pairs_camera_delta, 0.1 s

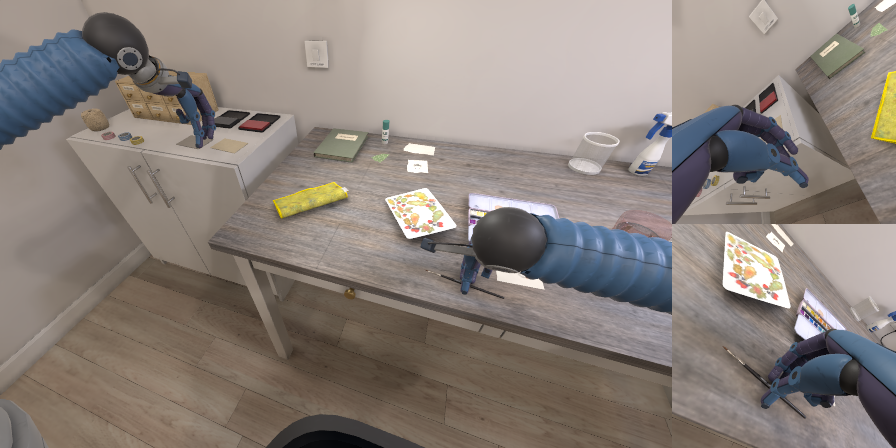R 270 119 596, 3 76 65, 47 -59 66, 15, tips 15 26 144, 24 56 142, 6 56 142, -9 31 70. L -319 -206 688, 5 73 68, -15 68 -72, 24, tips 15 -22 144, 23 -62 142, 6 -61 142, -9 -32 70. Camera 522, -5 -73 -68

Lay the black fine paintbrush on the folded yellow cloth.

R: position x=+0 y=+2 z=+1 rotation rx=-0.1 ry=-0.1 rz=+0.0 grip=-5 thumb thumb_x=+0 thumb_y=+4 thumb_z=+0 index index_x=+0 index_y=-2 index_z=+1 middle middle_x=+0 middle_y=-5 middle_z=+0 ring ring_x=+1 ring_y=+0 ring_z=+0 | L: position x=+0 y=+0 z=+0 grip=+1 thumb thumb_x=+0 thumb_y=+1 thumb_z=-1 index index_x=+0 index_y=+0 index_z=+0 ring ring_x=+0 ring_y=+0 ring_z=+0
